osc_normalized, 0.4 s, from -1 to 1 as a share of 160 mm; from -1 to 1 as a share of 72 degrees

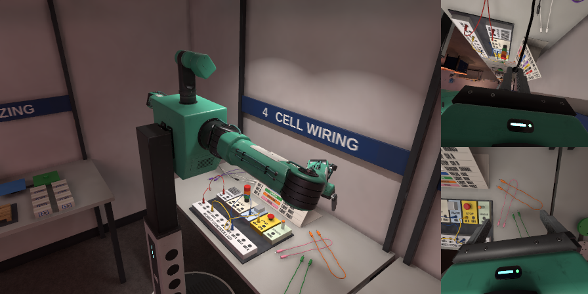R 435 -455 338, 34 8 -94, 22 -98 0, 110. L 502 445 329, 2 -74 -67, 100 2 1, 12. Base. Camera -509 -1103 1089, 50 76 -42, 83 -55 -1

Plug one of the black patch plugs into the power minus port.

[0.000, 0.000, 0.000, 0.000, 0.000, 0.000, -1.00, -0.233, 0.106, 0.588, 0.056, 0.002, 0.059, 0.99, 0.000, 0.000, 0.000]
